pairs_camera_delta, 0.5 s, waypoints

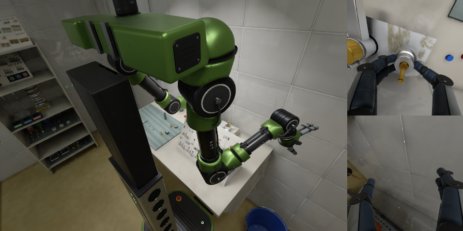R 611 116 782, 88 16 45, 33 -88 -34, 126, tips 0 -75 146, 12 74 147, -12 74 147. L 251 -13 1327, 20 80 56, -77 -22 59, 33, tips 0 25 145, 12 -25 147, -12 -25 146. Base. Camera 939, -12 -78 -61

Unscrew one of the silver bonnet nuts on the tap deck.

R: position x=+0 y=+0 z=+0 rotation rx=+0.0 ry=-0.1 rz=+0.1 thumb thumb_x=+0 thumb_y=+0 thumb_z=+0 index index_x=+0 index_y=+0 index_z=+0 middle middle_x=+0 middle_y=+0 middle_z=+0 | L: position x=+0 y=+0 z=-1 rotation rx=-2.8 ry=-16.7 rz=-12.3 grip=-15 thumb thumb_x=+0 thumb_y=-15 thumb_z=-5 index index_x=+0 index_y=+12 index_z=-3 middle middle_x=+0 middle_y=+11 middle_z=-3 | base forward=+0 left=+0 turn_left=+0.0
